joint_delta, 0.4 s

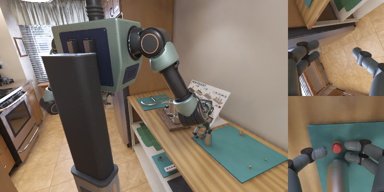R joints 1 27 76 28 -79 38, 410 -432 884, 0 0 -100, 71 -70 0, 28, tips 0 -23 129, 12 21 130, -12 22 130. L joints -22 18 120 1 -55 21, 459 327 1035, 69 13 -72, -71 -8 -70, 60, tips 0 39 145, 12 -38 147, -12 -38 146. Torso joints 941. Base. Camera -434 -426 1498, 84 40 -37, 42 -91 -5

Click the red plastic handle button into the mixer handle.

R508490471491520489501t500500500i500500500m500500500 Lt500500500i500500500m500500500 B500500500
